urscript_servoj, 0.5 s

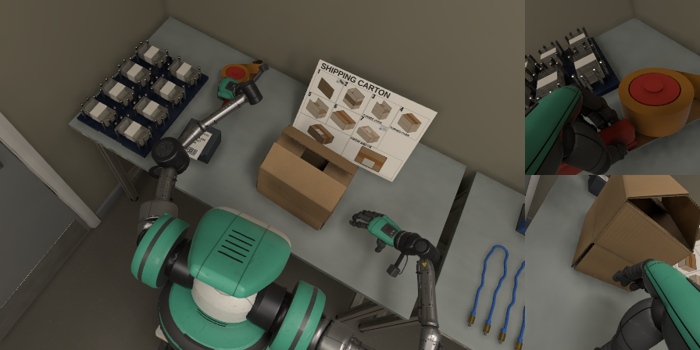R joints 42 110 -26 115 -30 59 113, 436 -306 922, 6 16 -98, 37 91 18, 96, tips 15 -12 123, 21 105 125, 4 106 125, -13 106 122, -28 105 102. L joints 98 30 -68 61 30 -100 108, 738 325 888, 30 3 -95, -11 -99 -7, 16, tips 15 -30 124, 22 -63 126, 4 -60 125, -13 -57 122, -27 -58 110. Torso joints 130. Base. Camera -67 -82 2122, 41 12 -91, 44 -90 8
servoj([0.7336, 1.9263, -0.4486, 2.0145, -0.5220, 1.0226, 1.9670]) # right
rq_move(0) # right
set_thumb([0.015, -0.012, 0.123]) # right
set_index([0.021, 0.105, 0.125]) # right
set_middle([0.004, 0.106, 0.125]) # right
set_ring([-0.013, 0.106, 0.122]) # right
set_little([-0.028, 0.105, 0.102]) # right
servoj([1.7136, 0.5242, -1.1891, 1.0661, 0.5294, -1.7457, 1.8915]) # left
rq_move(212) # left
set_thumb([0.015, -0.030, 0.124]) # left
set_index([0.022, -0.063, 0.126]) # left
set_middle([0.004, -0.060, 0.125]) # left
set_ring([-0.013, -0.057, 0.122]) # left
set_little([-0.027, -0.058, 0.110]) # left
set_torso([0.130])
set_base([0.000, 0.000, 0.0000])

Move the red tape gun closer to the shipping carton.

servoj([0.7341, 1.9264, -0.4538, 2.0153, -0.5221, 1.0203, 1.9638]) # right
rq_move(1) # right
set_index([0.021, 0.106, 0.125]) # right
set_middle([0.004, 0.106, 0.126]) # right
set_ring([-0.013, 0.107, 0.122]) # right
set_little([-0.028, 0.104, 0.102]) # right
servoj([1.7019, 0.5977, -1.1832, 1.2185, 0.4872, -1.7339, 1.9931]) # left
rq_move(251) # left
set_thumb([0.016, -0.060, 0.112]) # left
set_index([0.020, -0.043, 0.118]) # left
set_middle([0.004, -0.051, 0.121]) # left
set_ring([-0.013, -0.053, 0.121]) # left
set_torso([0.131])
